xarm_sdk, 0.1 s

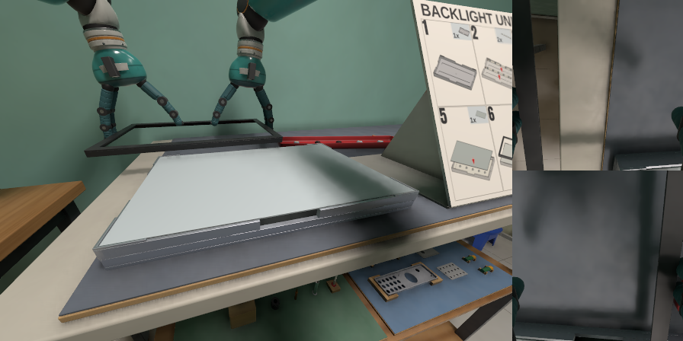R 652 -104 894, -1 13 -99, 1 -99 -13, 126, tips 0 -75 146, 12 74 146, -12 74 146. L 649 131 897, 1 -15 -99, 2 -99 15, 126, tips 0 75 145, 12 -75 146, -12 -75 147. Base. Head -14 26. Camera 190 -22 978, 87 -22 -44, -25 -97 0
right.set_servo_cartesian([652.0, -104.3, 894.3, -172.5, 0.5, 0.7])
right.set_gripper_position(850)
right.move_thumb(0.0, -75.2, 145.6)
right.move_index(11.5, 74.0, 146.4)
right.move_middle(-11.5, 73.9, 146.2)
left.set_servo_cartesian([648.7, 131.3, 896.9, 171.6, -0.2, 1.3])
left.set_gripper_position(850)
left.move_thumb(0.0, 75.4, 145.3)
left.move_index(11.5, -74.6, 146.4)
left.move_middle(-11.5, -74.9, 146.7)
base.move(0.0, 0.0, 0.0)
head.move(-14.2, 25.9)

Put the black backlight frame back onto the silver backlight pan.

right.set_servo_cartesian([615.2, -119.9, 895.3, -172.3, 0.7, 0.7])
right.set_gripper_position(793)
right.move_thumb(0.0, -74.4, 145.2)
right.move_index(11.5, 69.0, 148.3)
right.move_middle(-11.5, 69.0, 147.9)
left.set_servo_cartesian([613.0, 111.2, 898.2, 171.4, -0.3, 1.2])
left.set_gripper_position(793)
left.move_thumb(0.0, 75.3, 145.3)
left.move_index(11.5, -69.2, 148.3)
left.move_middle(-11.5, -68.6, 149.1)
base.move(0.1, 0.1, 0.0)
